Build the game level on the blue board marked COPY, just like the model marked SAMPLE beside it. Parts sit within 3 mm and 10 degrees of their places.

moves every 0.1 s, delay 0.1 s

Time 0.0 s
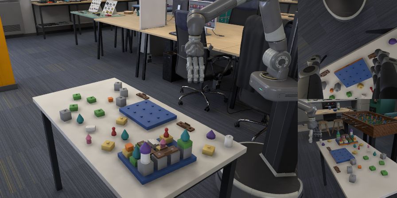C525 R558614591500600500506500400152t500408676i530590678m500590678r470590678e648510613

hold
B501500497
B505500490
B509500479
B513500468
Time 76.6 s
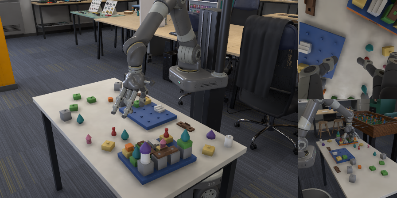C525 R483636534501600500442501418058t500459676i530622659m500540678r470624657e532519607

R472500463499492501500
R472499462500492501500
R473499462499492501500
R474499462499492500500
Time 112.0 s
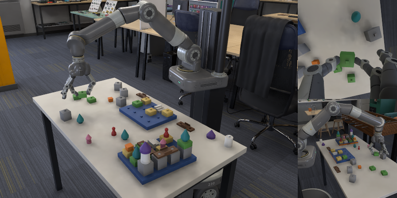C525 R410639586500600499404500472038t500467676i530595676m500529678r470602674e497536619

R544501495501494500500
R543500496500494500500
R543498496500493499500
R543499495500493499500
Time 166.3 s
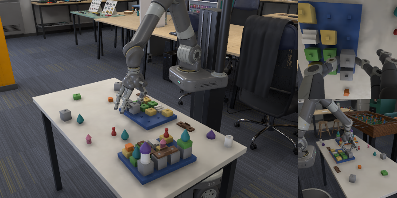C525 R480649568501600500420500440038t500469675i530594676m500530678r470594676e531514622

R500503500
R500503500
R500500500
hold
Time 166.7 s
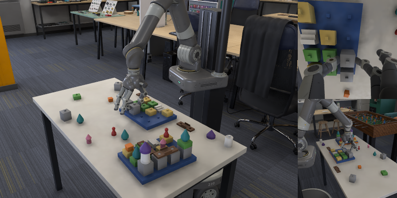C525 R480650568500600500420500440038t500469675i530594676m500530678r470594676e530514621

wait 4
Rt500512497m500481494
Rt500505499m500491498
Rt500499500m500501500
Rt500498500m500502500
Rt500497500m500503500
Rt500497500m500503500
Rt500492500i500511494m500507500r500511494
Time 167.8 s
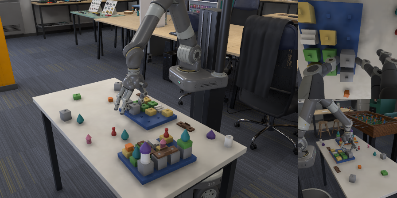C525 R480650568500600500420500440043t500466676i530594676m500533678r470594676e530514621

Rt500493500i500520489r500517491
Ri500520488r500517490
Ri500514491r500515490
Ri500511492r500513491
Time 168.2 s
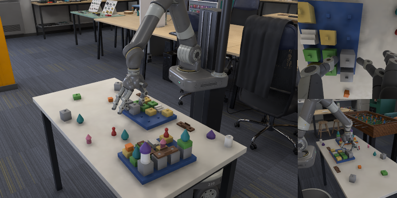C525 R480650568500600500420500440056t500459676i530612667m500539678r470609668e530514621

Ri500509493r500509493
Rr500506495
hold
Rr500503497
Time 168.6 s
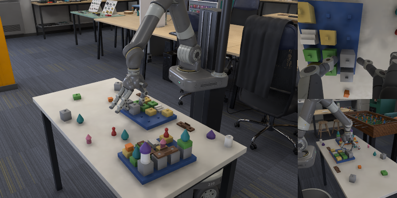C525 R480650568500600500420500440057t500459676i530623658m500539678r470620661e530514621

Rr500505496
R500496500
R500492500
R500487500
R500483500
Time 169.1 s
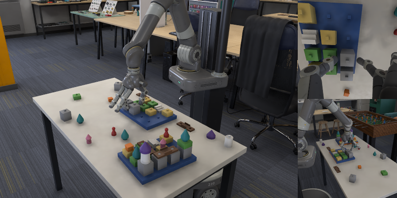C525 R480648568500600500420500440057t500459676i530624658m500539678r470623659e531514622

R499480503
R497477508
R494480516
R492485524
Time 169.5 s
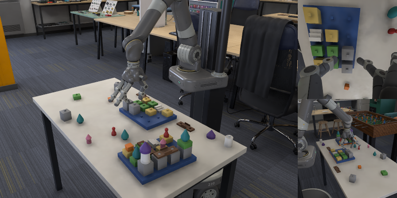C525 R480639569500600500420500440057t500459676i530624657m500539678r470623659e535511626

R490492532500501500500
R488497538500504500500
R486499541500507500500
R485499541500511500500
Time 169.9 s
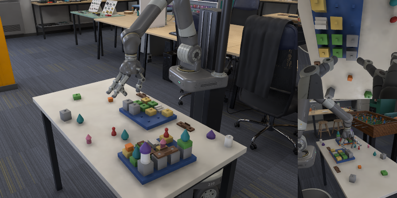C525 R475635583500600499419500442057t500459676i530624657m500539678r470623658e539509633

R486498542501513499500
R486499542501513499500
R485500542501513500500
R485501543500514500500
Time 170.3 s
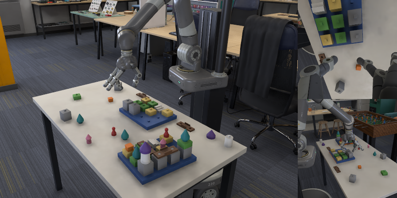C525 R469634601501600499409500457057t500459676i530624657m500539678r470623658e540508638

R485500543500514500500
R485500543501513500500
R485499542501513501500
R485499541501513501500
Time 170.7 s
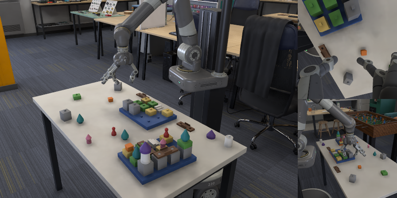C525 R463635620501600499403501477057t500459676i530624657m500539678r470623658e539507641

R485500541501513500500
R486501542500513500500
R486501541500513500500
R486500539501513500500
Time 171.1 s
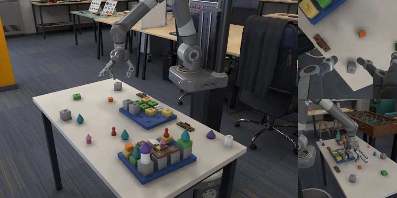C525 R456635639500600499400500498057t500459676i530624657m500539678r470623658e536508644

R487501536501510500500
R488502533500507500500
R491506528500504500500
R492512522501502501500
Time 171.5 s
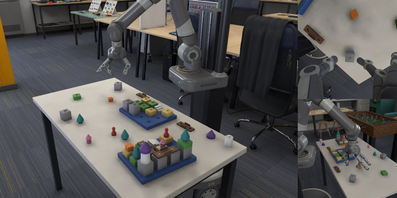C525 R450635655501600499401501513057t500459676i530624657m500539678r470623658e530510646

R494516514501501501500
R497516507
R499514503
R501511501
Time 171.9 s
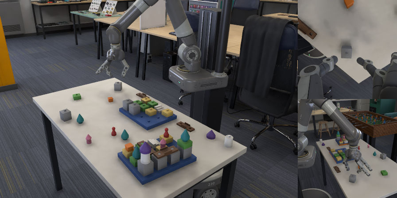C525 R448641662500600499401500516057t500459676i530624657m500539678r470623658e524512647

R501506500
hold
R500500500
hold
hold
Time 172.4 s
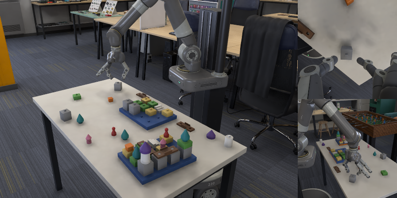C525 R448644662500600500401500516057t500459676i530624657m500539678r470623658e523513647

R501503500
R501507500
R501511500
R501513500
R502514499
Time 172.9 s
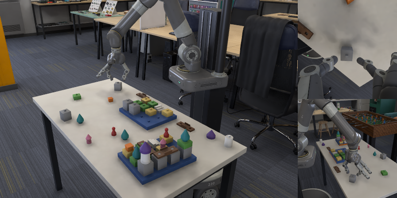C525 R448647662500600500401500516057t500459676i530624657m500539678r470623658e521513647

R501514499
R501512500
R501509501
R500505500
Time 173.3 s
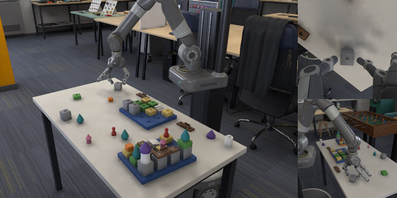C525 R449653662500600500401500516057t500459676i530624657m500539678r470623658e517515646

R500503500
hold
hold
hold
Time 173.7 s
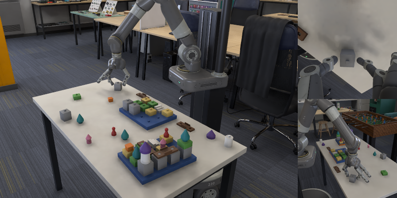C525 R449655662500600500401500516057t500459676i530624657m500539678r470623658e516516646

Rt500505500m500495500
hold
Rt500505500m500495500
Rt500505500m500495500
Rt500505500m500495500
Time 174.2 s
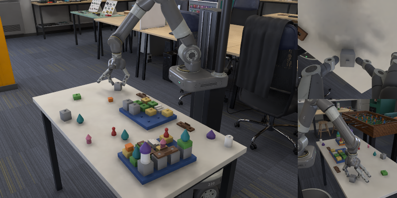C525 R449655662500600500401500516048t500463676i530624657m500534678r470623658e517516646

Rt500505500m500495500
Rt500505500m500495500
Rt500502499m500496499r500501499
Rt500507498i500495504m500488497r500498501
Rt500512496i500493506m500481494r500494505
Rt500513496i500492506m500480493r500492506
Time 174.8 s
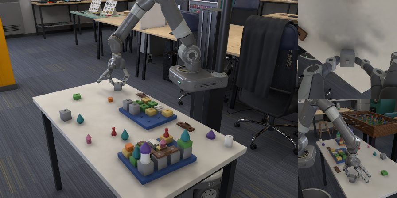C525 R449655662500600500401500516040t500467676i530623658m500530678r470621660e517516646

Rt500514496i500492506m500479493r500494505
Ri500492506r500496503
Ri500492505m500480494r500498501
Ri500492505
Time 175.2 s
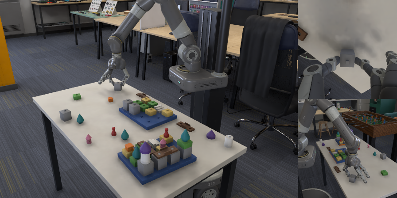C525 R449655662500600500401500516038t500468675i530613666m500529678r470611668e516516646

R500497500i500492505r500498501
R500492500i500492505r500495503
R500487500i500492504r500494503
R501482500
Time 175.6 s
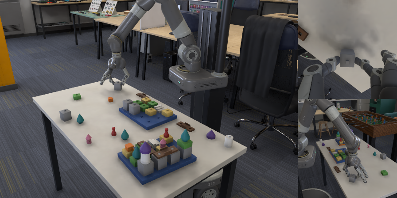C525 R449654662500600500401500516038t500468675i530603672m500529678r470607670e518515646

R501478500i500495502r500496502
R499474499i500496502r500495502
R499470498500499499500
R500466496500498499500r500495502
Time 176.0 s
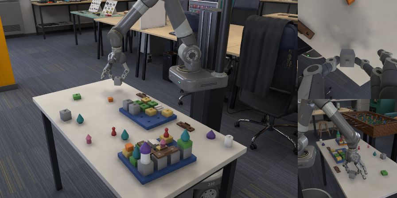C525 R449644662500600500401500516038t500468675i530596676m500529678r470600674e524512647

R504467489500496500500
R510472478500493500500
R513481467500491499500
R515491460500490499500
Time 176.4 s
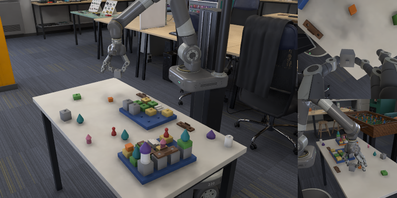C525 R451630657499600499400500509038t500468675i530594677m500529678r470596676e534508647

R515498457500489499500
R516500456500489500500
R516500457500490500500
R517500458500490500500
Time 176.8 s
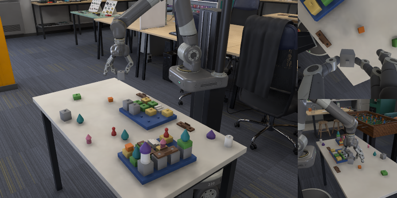C525 R457628638500600500400500493038t500468675i530594677m500529678r470596676e541507645

R517500458499490499500
R518499457499490499500
R518499457499490500500
R517500458500490500500
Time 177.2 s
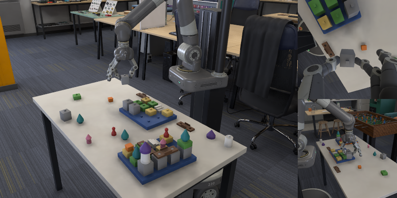C525 R465628619500600500403500478038t500468675i530594677m500529678r470596676e545506643

R515501458500490500500
R515501458499490499500
R516500458499490499500
R516499459499490500500
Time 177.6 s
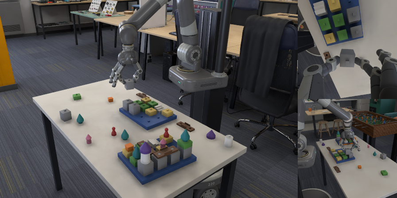C525 R472628600500600500407500463038t500468675i530594677m500529678r470596676e545506640

R517500459500490500500
R518500458500489500500
R517500457499490500500
R516499457499492500500
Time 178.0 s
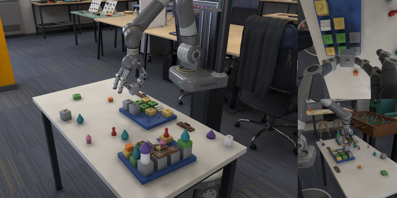C525 R480628582500600501414501448038t500468675i530594677m500529678r470596676e544507636

R516501459499494500500
R516503460499496500500
R514509466
R509518475
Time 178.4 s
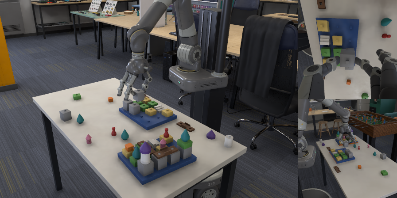C525 R487629563500600500420500440038t500468675i530594677m500529678r470596676e541509629

R504524486
R501525495
R500523499
R500520500
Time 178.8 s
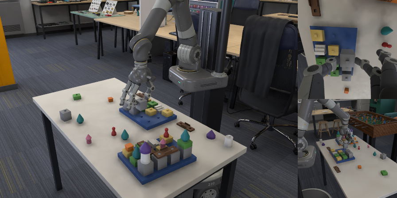C525 R490638556500600500420500440038t500468675i530594677m500529678r470596676e535512622

R500515500
R500511500
R499506500
R499502500
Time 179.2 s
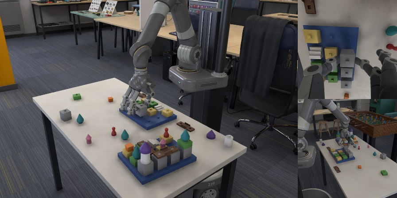C525 R490646555500600500420500440038t500468675i530594677m500529678r470596676e532514619

hold
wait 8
R501500500
R501502500
R500503500
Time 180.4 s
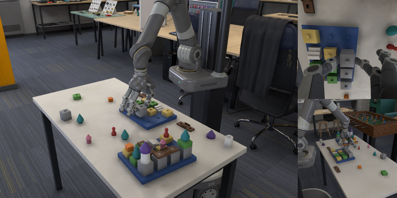C525 R490646555500600500420500440038t500468675i530594677m500529678r470596676e532514619

R500503500
R500503500
R500503500
R500503500
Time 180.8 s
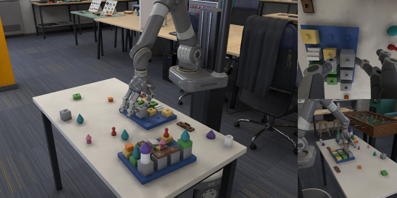C525 R490648555500600500420500440038t500468675i530594677m500529678r470596676e532515618

R500503500
R500503500
R500503500
R500502500
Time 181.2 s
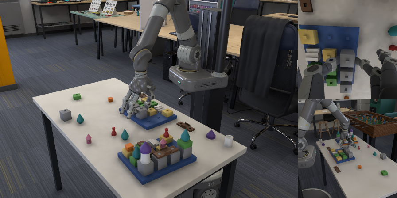C525 R490649555500600500420500440038t500468675i530594677m500529678r470596676e531515617

R500502500
R501502500
R500500500
hold
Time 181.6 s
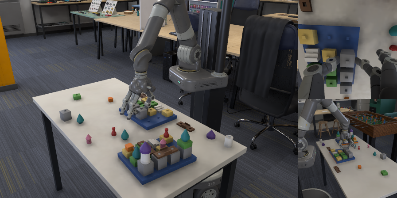C525 R490650555500600500420500440038t500468675i530594677m500529678r470596676e531515617

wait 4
Rt500510498m500484496
R500500499t500503499m500495499
Rt500499500m500501500
Rt500498500m500502500
Rt500497500m500503500
R500500500t500496500m500504500
